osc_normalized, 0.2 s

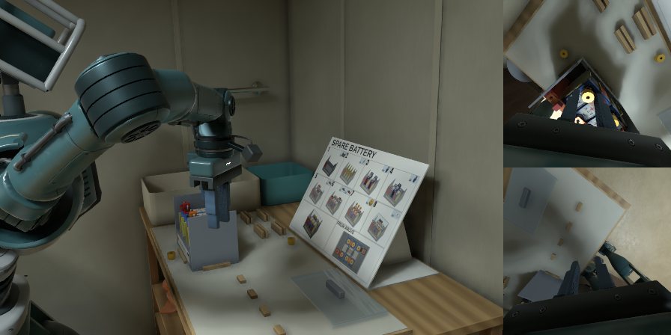R 366 -209 1000, -2 1 -100, -71 -70 1, 28. L 445 166 929, 0 1 -100, 59 -81 -1, 28. Base. Camera 158 -999 1289, 32 92 -23, 94 -34 -5

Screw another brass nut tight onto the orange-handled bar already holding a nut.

[0.000, 0.000, 0.000, 0.000, 0.000, 0.000, 0.49, 0.000, -0.003, 0.003, 0.002, -0.002, 0.665, 0.49, 0.000, 0.000, 0.000]
